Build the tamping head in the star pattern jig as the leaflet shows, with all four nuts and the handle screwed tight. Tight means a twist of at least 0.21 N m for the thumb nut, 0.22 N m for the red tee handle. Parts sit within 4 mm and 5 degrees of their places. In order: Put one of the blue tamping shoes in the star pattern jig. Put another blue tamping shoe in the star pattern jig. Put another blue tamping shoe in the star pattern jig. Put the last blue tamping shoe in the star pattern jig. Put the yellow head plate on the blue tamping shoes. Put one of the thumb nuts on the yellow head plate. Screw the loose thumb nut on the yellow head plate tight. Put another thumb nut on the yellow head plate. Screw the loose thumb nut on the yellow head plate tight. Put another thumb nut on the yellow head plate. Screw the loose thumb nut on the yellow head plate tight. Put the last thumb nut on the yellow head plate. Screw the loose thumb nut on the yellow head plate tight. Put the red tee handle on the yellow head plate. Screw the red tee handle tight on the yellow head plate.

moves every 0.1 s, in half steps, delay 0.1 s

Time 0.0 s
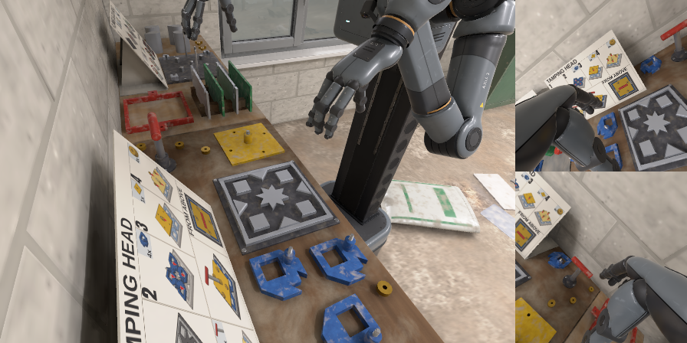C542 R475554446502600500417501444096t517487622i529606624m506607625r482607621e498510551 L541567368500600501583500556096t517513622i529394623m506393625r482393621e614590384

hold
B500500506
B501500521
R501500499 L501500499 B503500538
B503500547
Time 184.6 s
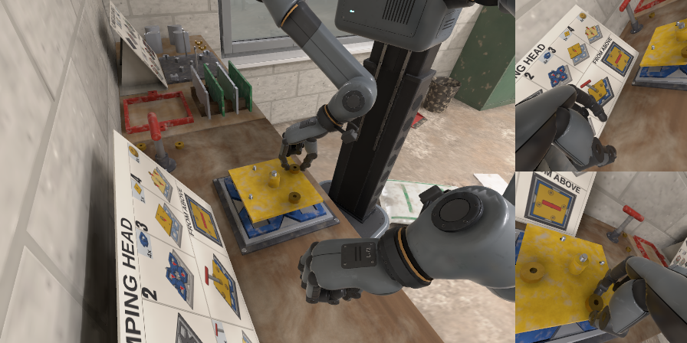C542 R528617387501600499403502525011t517528623i525565625m506545564r486543556e506523444 L530602300501600501597499477024t517481624i526426625m506456575r487459566e611527348

R497500500500406500500t500498500i500501499e466452527
R497500500500400500500t500497499i500501499 Le498498501
R498498501499400498500
R497498500499400498500t500498500
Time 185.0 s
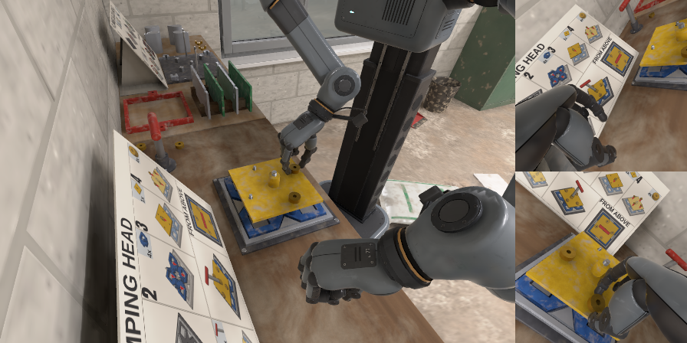C542 R528617387501600500412501452015t517525623i525568624m506545564r486543556e500513449 L530602300501600501597499477024t517481624i526426625m506456575r487459566e611527348

R497502500499398498500m500499503r500499503e463468547
R498500497499398498500
R498500497499400498500
R498502497500400497500t500499500m500500504r500499503
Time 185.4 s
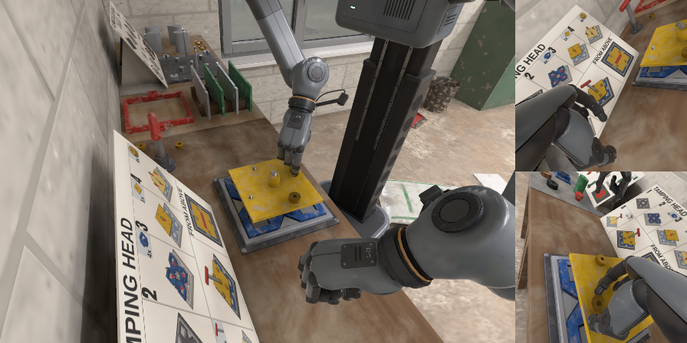C542 R528617387501600501463501407016t517524623i526569624m506544566r487542558e492506458 L530602300501600501597499477024t517481624i526426625m506456575r487459566e610526349

R498500497500400497500i500501501m500500506r500499505
R498500497499400498500m500500506r500499505
R498498497499400498500t500499501m500500505r500499505
R498500497502400499500
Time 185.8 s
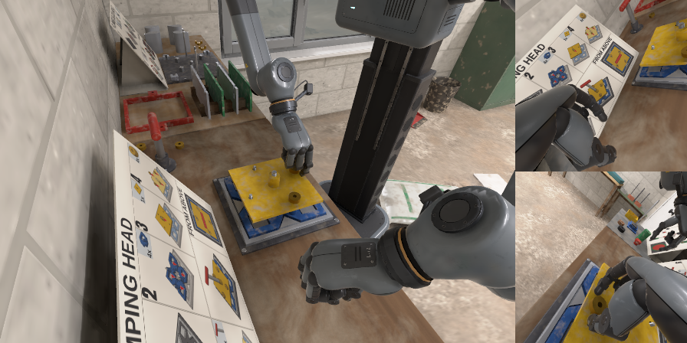C542 R527617387499600502547502412017t517523623i526570625m506544572r487541563e487508466 L530602300501600501597499477024t517481624i526426625m506456575r487459566e610526349

R501500494502400499500m500500502r500499502e515540473
R503500495500400497500r500500501
R503500498502402499500r500500501
R503496495500400500500
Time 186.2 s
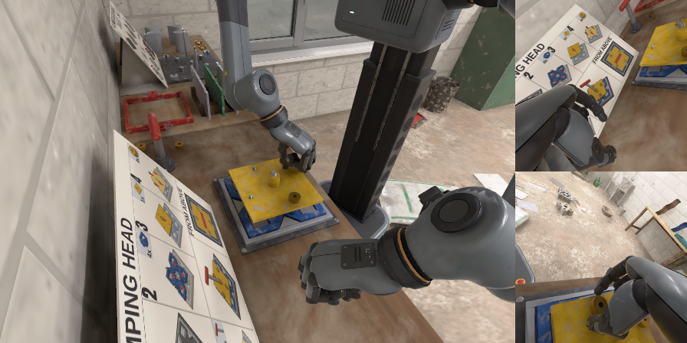C542 R526617387498600501595502470018t517522624i526570625m506544575r487540566e490516461 L530602300501600501597499477024t517481624i526426625m506456575r487459566e611527348

R505498496502398499500
R505498496502400499500
R506500498500400500500
R506500498500400500500e577536449
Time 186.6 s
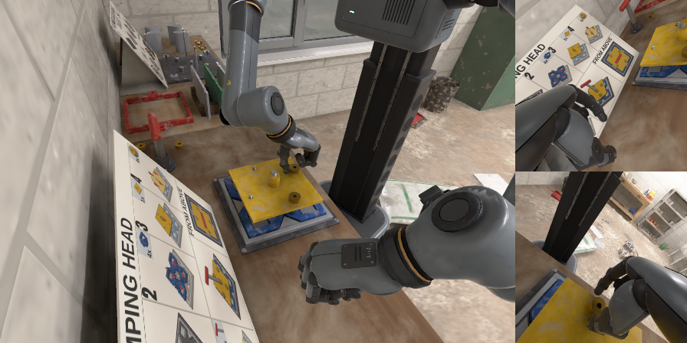C542 R526617386498600500593501536018t517522624i526570625m506544575r487540567e503523447 L530602300501600501597499477024t517481624i526426625m506456575r487459566e611527348

R504498499501400502500
R506498501501400502500e564520468
R506498501500400500500e545514480
R504500502500400500500e526504487
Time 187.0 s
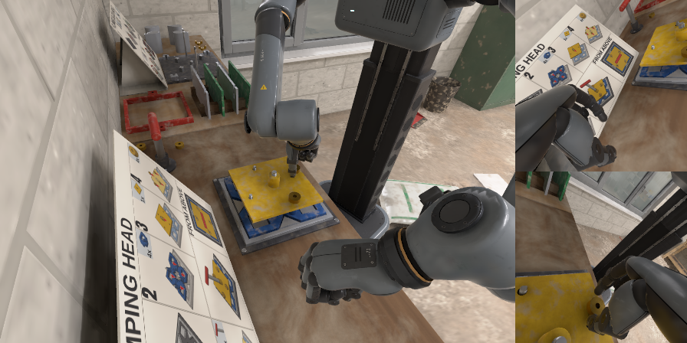C542 R527617386499600499532501595018t517522624i526570625m506544575r487540567e517528438 L530602300501600501597499477024t517481624i526426625m506456575r487459566e611527348

R503500500498426501500
R503500498498468501500e506500498
hold
hold
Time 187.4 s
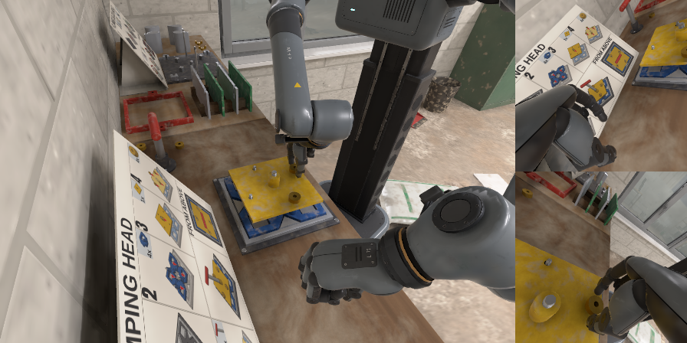C542 R528617385500600498489502599018t517522624i526570625m506544575r487540567e520528436 L530602300501600501597499477024t517481624i526426625m506456575r487459566e611526349

hold
hold
R501500502500504500500t500505500i500496500
R501498502500510500500t500507500i500494500
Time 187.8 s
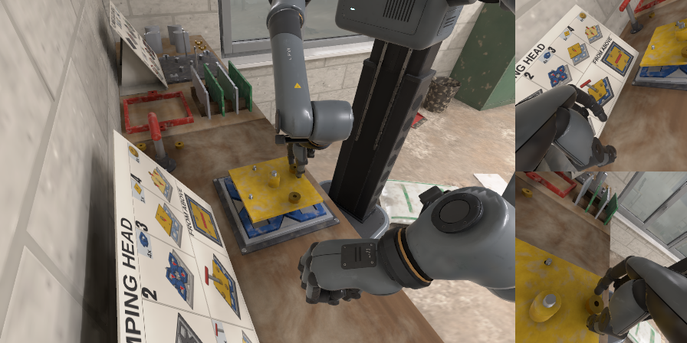C542 R528617385499600498490502599018t517522624i526570625m506544575r487540567e521529436 L530602300501600501597499477024t517481624i526426625m506456575r487459566e610526349

R500498500500520500500i500494500e497518505
R499500498500532500500t500501500i499494500
R499500498500564500500t501506498i500495498
R499500498500592500500t502513496i499490496m500500497r500500498
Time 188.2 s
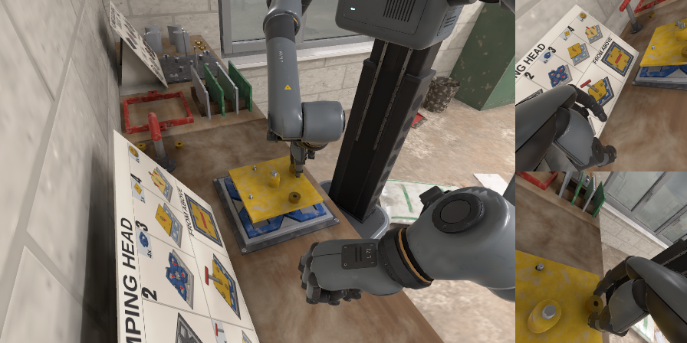C542 R528617385499600499505501600012t516525624i525565625m506544575r487540567e520532437 L530602300501600501597499477024t517481624i526426625m506456575r487459566e610526349

R498502497500604500500t502519495i499485494r500500497
R498500497500608500500t503520494i499484494m500500497
R497500500499608498500m500500497r500500497
R496500501499606498500t506518495m500500497r500500497
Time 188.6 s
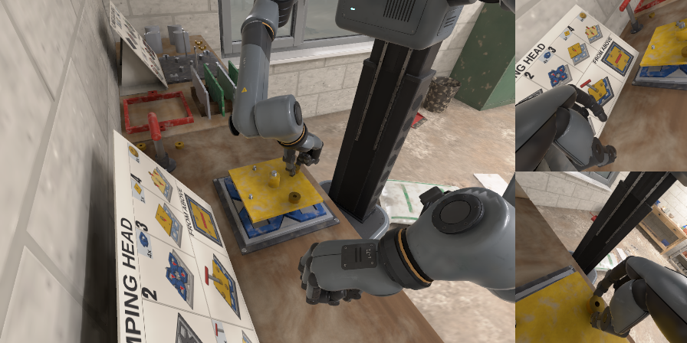C542 R527617385497600500579502561009t514528623i525563624m506544572r487540564e511536444 L530602300501600501597499477024t517481624i526426625m506456575r487459566e610526349

R497498502499608498500m500500497
R497500502499608498500m500500497r500500497
R497500502499608498500
R498498504497608500500t507518495m500500497r500500497e445476582
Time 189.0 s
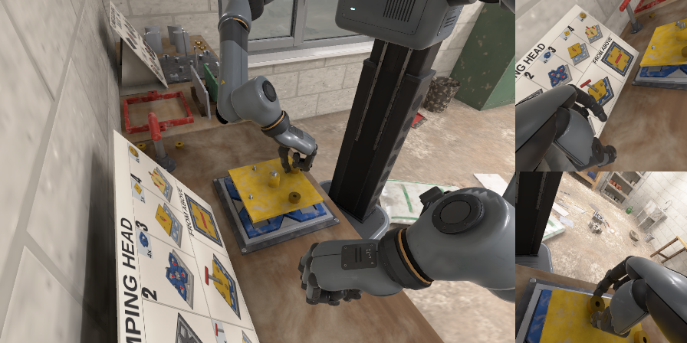C542 R526617386498600502599502484009t514528623i525563624m506544568r487540560e494538462 L530602300501600501597499477024t517481624i526426625m506456575r487459566e610526349

R498500507497604500500
R499500506499600498500m500500497r500501498e470422526
R504500505499586498500e491384476
R507500505500570500500
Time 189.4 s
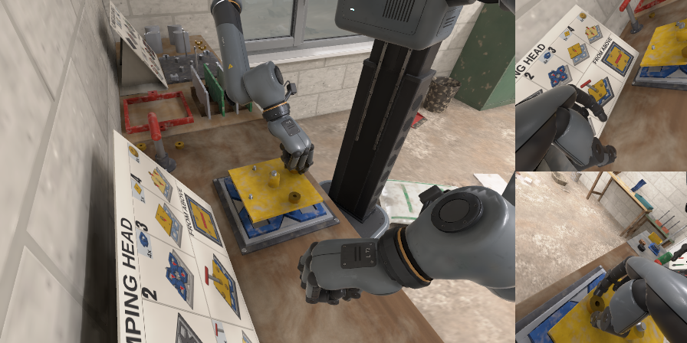C542 R526617386500600502558502419009t514528623i525563624m506544565r487541558e484527474 L530602300501600501597499477024t517481624i526426625m506456575r487459566e610526349

R509500505500560500500t507518495i498483494m500501499r500501499
R508500507500554500500e589368391
R503498508500548500500e594408413
R499498506501540502500e581438435
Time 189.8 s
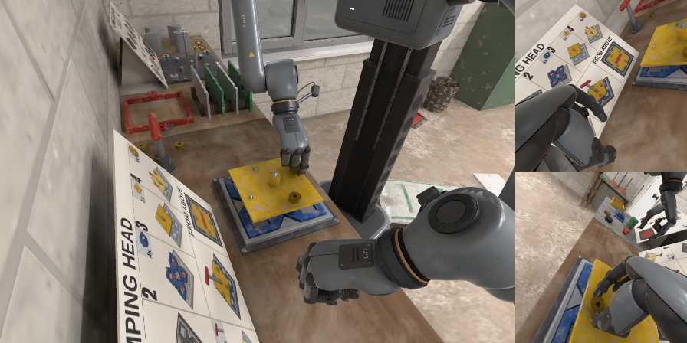C542 R527617387502600502517501401009t513528623i525563624m506545563r487542557e495499456 L530603300501600501597499477024t517481624i526426625m506456575r487459566e610526349

R502498503501536502500e553468461
R504498505500538503500e528484480
R502498506500538503500t509518495r500501500e526488482
R504500505501552502500e546484471
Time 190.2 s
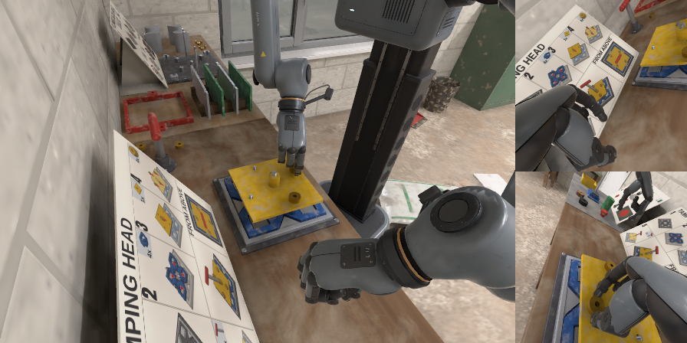C542 R527617387502600501491502400009t514528623i525563625m506545563r487542557e506491448 L530602300501600501597499477024t517481624i526426625m506456575r487459566e611527349

R505498503501574502500e552488466
R507498502500588503500e533506474
R507500502500596503500e502534486
R508500504501600502500e475566497
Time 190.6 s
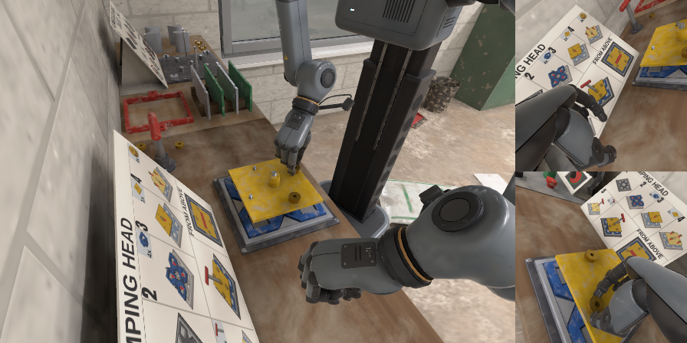C542 R527617387503600499435501424010t515528623i525563624m506545563r486543557e513490442 L530602300501600501597499477024t517481624i526426625m506456575r487459566e610526349

R508500504501604502500e459598507
R510500503504606502500e469614506
R510498503503608500500e485624507
R502500499500500500500t512518495e498500501
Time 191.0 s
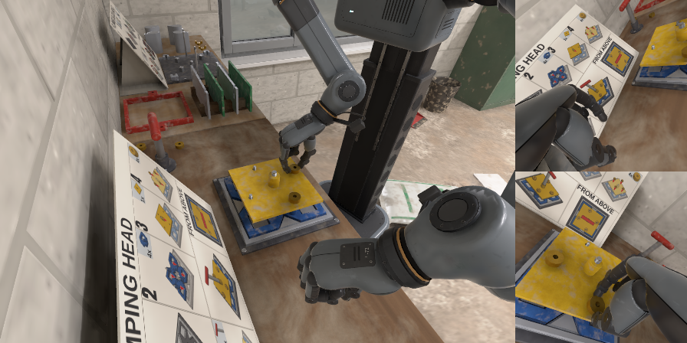C542 R528617386502600498400502494009t512528623i525563625m506545563r486543557e506509443 L530602300501600501597499477024t517481624i526426625m506456575r487459566e611527348

L501500502
hold
R502500499
hold
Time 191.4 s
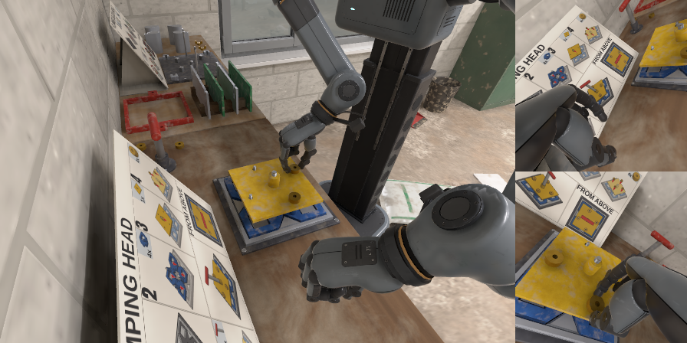C542 R528617386502600498401502484010t516528623i525564625m506545563r486543557e506509443 L530602301501600501597499477024t517481624i526426625m506456575r487459566e610526349

Rt508517495
R502500499501496502500t504508498i499492497
R500500500502490503500t500499500i500501500
R500500500502462503500
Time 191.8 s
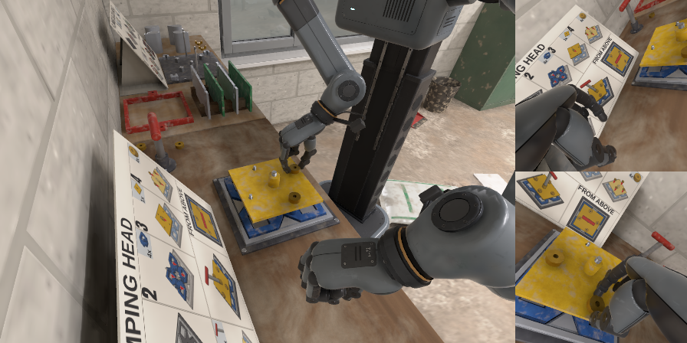C542 R528617386502600498402502482011t515527623i525564625m506545563r486543557e506509444 L530602300501600501597499477024t517481624i526426625m506456575r487459566e610526349

R499500498503424500500t500498500i500501500e470478529
R499500498502402499500t500498500i500502500e453480547
R497500500500396500500t500497500i500503500
R497500502500420500500t501496500i501505500m500499505r500498504
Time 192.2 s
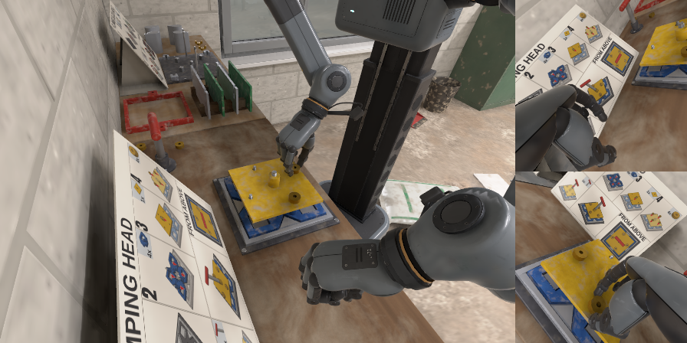C542 R528617386501600501421502438014t515525623i525566625m506545563r486543557e501505449 L531602300501600501597500477024t517481624i526426625m506456575r487459566e611527348

R498500504499464498500i500503500m500498507r500497506e485490517
Rt501499500i500502500m500499508r500498507
Rm500500506r500499506
R503500500500500500500m500501505r500500504
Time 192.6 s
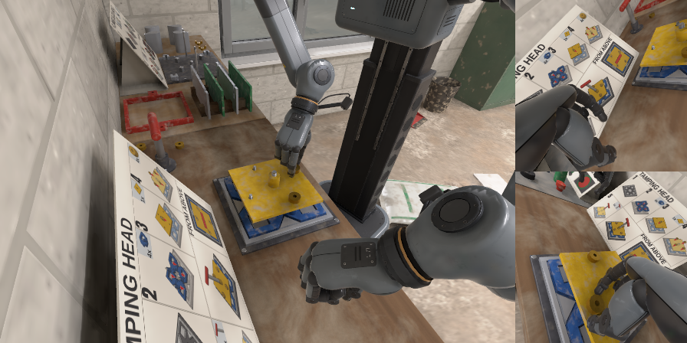C542 R527617387501600501448501415018t516521623i526570625m506543570r487540562e496503454 L530602300501600501597499477024t517481624i526426625m506456575r487459566e610526349

R500498500
Rr500500501
R498498501r500500501
hold
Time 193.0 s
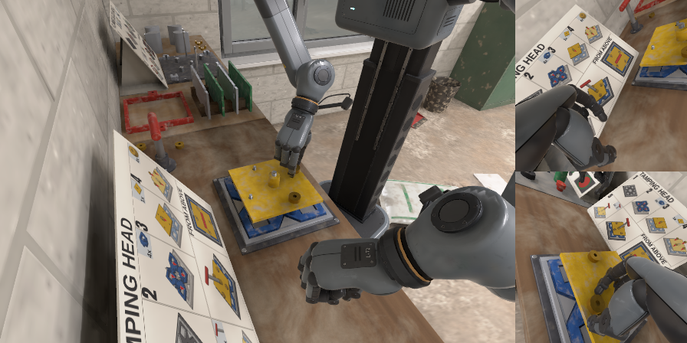C542 R527617387501600501448501414019t516522623i526570625m506544575r487540566e496503454 L530602300501600501597499477024t517481624i526426625m506456575r487459566e610526349

hold
R500500500
Rt501505500i500495500
hold
R502500499
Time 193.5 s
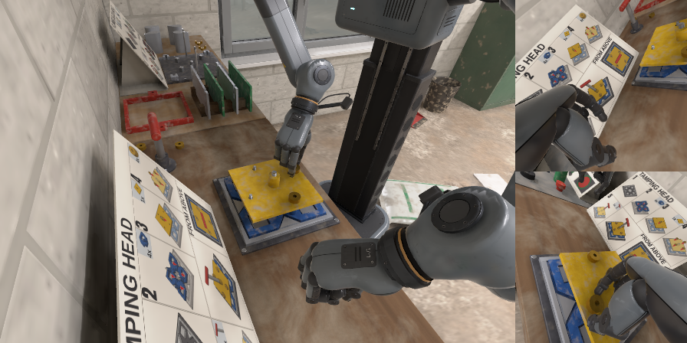C542 R527617387501600501448501415017t516523623i526569625m506544575r487540567e496503454 L530602300501600501597499477024t517481624i526426625m506456575r487459566e610526349

Rt500504500i500495500
Rt500505499i499494499
Rt502514496i499486495m500500497r500500497
Rt503522493i498479491
Rt503522493i498479491m500500497r500500497
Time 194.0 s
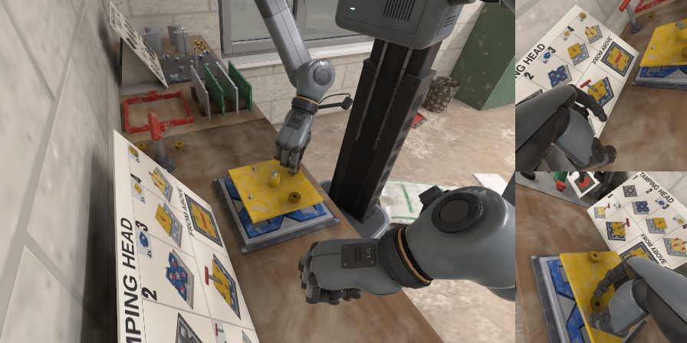C542 R527617387501600501448501415010t516527623i525564625m506544573r487540565e496503454 L530602300501600501597499477024t517481624i526426625m506456575r487459566e610526349

Rt503523493i498478492m500500497r500500497
Rt504523493m500500497r500500497
Rm500500497r500500497
Ri498478491m500500497r500500497
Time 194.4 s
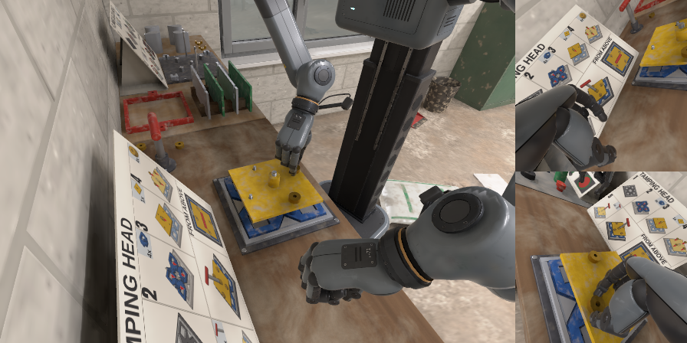C542 R527617387501600501448501415009t515528623i525564625m506544569r487540562e496503454 L530602300501600501597499477024t517481624i526426625m506456575r487459566e610526349

hold
Rt505522493m500500497r500501497
hold
Rm500500497
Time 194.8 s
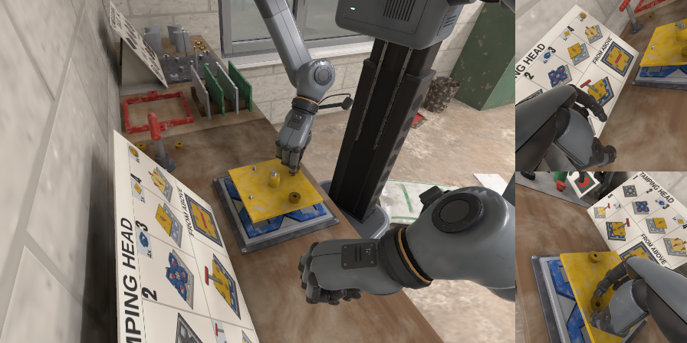C542 R527617387501600501448501415009t515528623i525563625m506544566r487541558e496503454 L530602300501600501597499477024t517481624i526426625m506456575r487459566e610526349

Rm500501498r500501499
hold
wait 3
R498500501500510500500
R500500503500520500500
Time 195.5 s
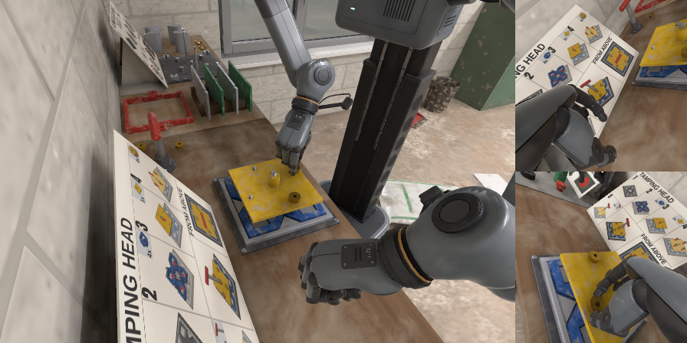C542 R527617387501600501448501415009t515528623i525563625m506545564r487542557e496503454 L530602300501600501597499477024t517481624i526426625m506456575r487459566e610526349

R501500502500524500500
R500500500500526500500t507525491i498475489r500501499
R498500501500526500500t509526491
R500500503501522502500e511502489
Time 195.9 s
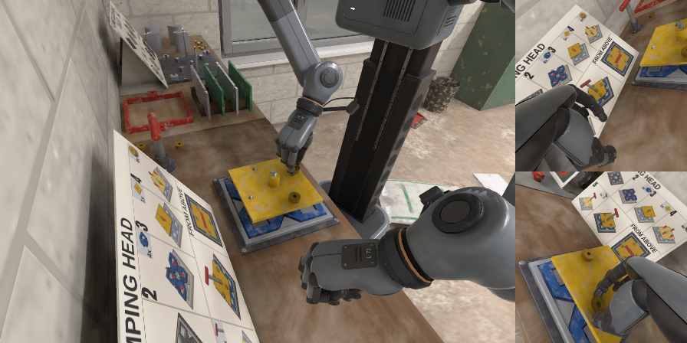C542 R528617387502600500433501426009t512529623i525563625m506545564r486543556e497505452 L530602300501600501597499477024t517481624i526426625m506456575r487459566e610526349

R500500503501518502500
R500500500500496500500
Rt513526491
hold
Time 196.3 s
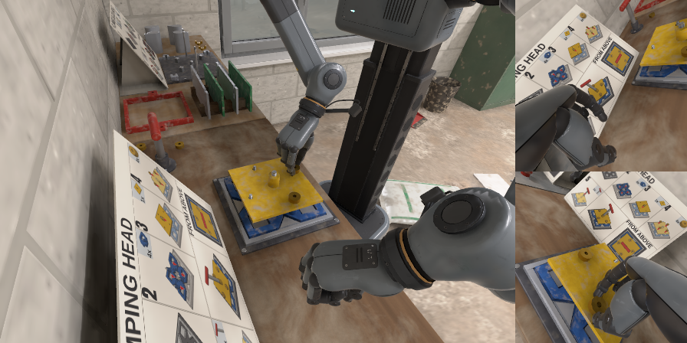C542 R528617386501600500430501429009t511529623i525563624m506545564r486543556e499505451 L531602300501600501597500477024t517481624i526426625m506456575r487459566e611527348

hold
hold
R500498500500508500500
R500498500500516500500
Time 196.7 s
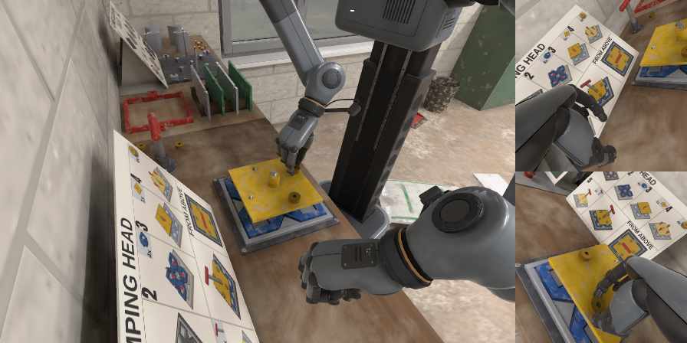C542 R528617387501600500430501429009t512528623i525563624m506545564r486543556e498505451 L530602300501600501597499477024t517481624i526426625m506456575r487459566e611527348

R500498500500518500500t514527490i498475489
R501498502500518500500
R500500500500494500500
R498500501500488500500
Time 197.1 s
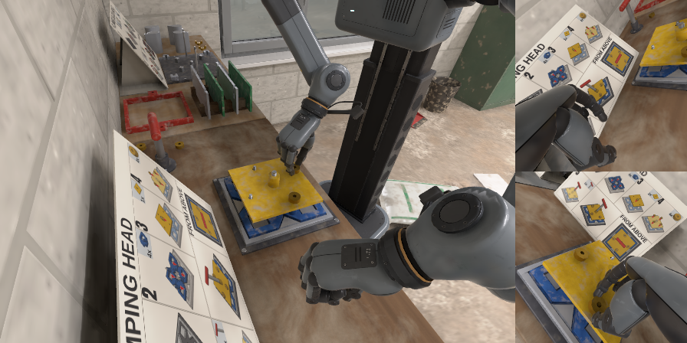C542 R528617386502600500423501437009t512528623i525563625m506545564r486543556e499506450 L530602300501600501597499477024t517481624i526426625m506456575r487459566e611527348

hold
Rt506526490
hold
R498500501500504500500
R497500502500510500500
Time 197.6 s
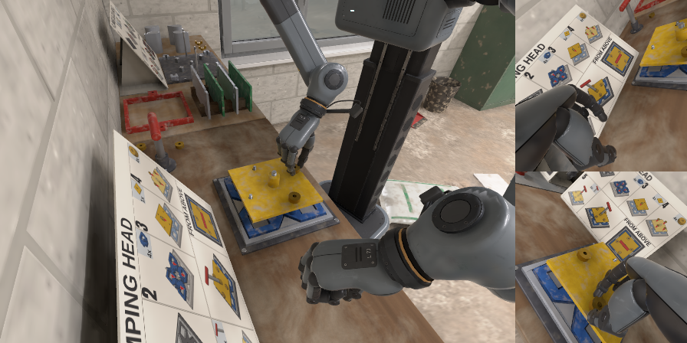C542 R528617386502600500426501432009t519528623i525563624m506545564r486543556e498506451 L530602300501600501597499477024t517481624i526426625m506456575r487459566e611527348

R497500502500516500500
R498500504501516502500e510502490
R498500504501516502500
R497500505500518500500
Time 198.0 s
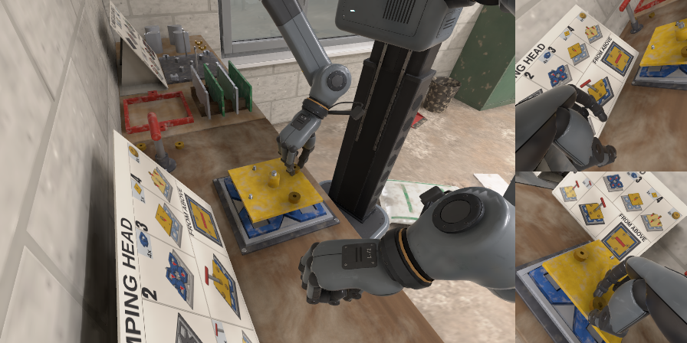C542 R528617386502600500421501439008t518529623i525563624m506545564r486543556e500507450 L530602300501600501597499477024t517481624i526426625m506456575r487459566e611527348

R497500505500516500500
R497500505501512502500
R497500505501508502500
R495500507500508500500
